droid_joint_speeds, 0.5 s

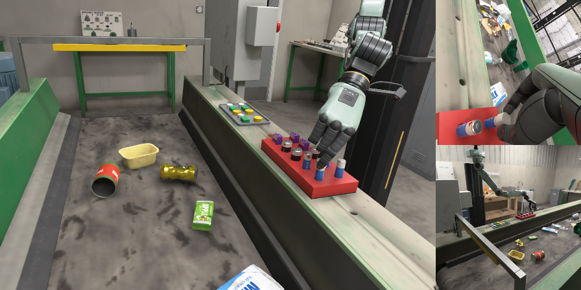R joints -51 32 62 -19 -55 4, 571 530 282, 23 -15 -96, 67 74 5, 8, tips 17 37 148, 21 75 150, 8 54 76, -13 52 67. Torso joints 827. Base. Camera 997 1055 590, -29 -86 -41, -95 30 5

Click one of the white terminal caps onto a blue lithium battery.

[0.00, 0.01, -0.04, -0.01, 0.03, 0.01, 1.00, 0.003, 0.011, -0.001, 0.002, -0.010, -0.003, 0.000, 0.000, 0.000, 0.000, 0.000, 0.000, 0.000, 0.000, 0.000, 0.000]
